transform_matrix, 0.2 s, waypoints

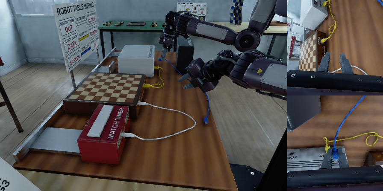R 493 -387 883, 21 2 -98, -9 100 0, 14. L 395 -49 899, 53 -59 -61, -67 15 -73, 26. Base. Camera 459 613 1216, 12 -86 -50, -99 -14 -1
right matrix: -0.973 -0.094 0.211 0.493 -0.092 0.996 0.021 -0.387 -0.212 0.001 -0.977 0.883; gripper: 0.014
left matrix: -0.517 -0.669 0.533 0.395 -0.797 0.150 -0.585 -0.049 0.312 -0.728 -0.611 0.899; gripper: 0.026
base: 0.000 0.000 0.000

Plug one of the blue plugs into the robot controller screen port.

right matrix: -0.973 -0.084 0.214 0.497 -0.083 0.996 0.014 -0.412 -0.215 -0.004 -0.977 0.877; gripper: 0.000
left matrix: -0.436 -0.745 0.505 0.388 -0.840 0.136 -0.525 -0.042 0.322 -0.653 -0.685 0.896
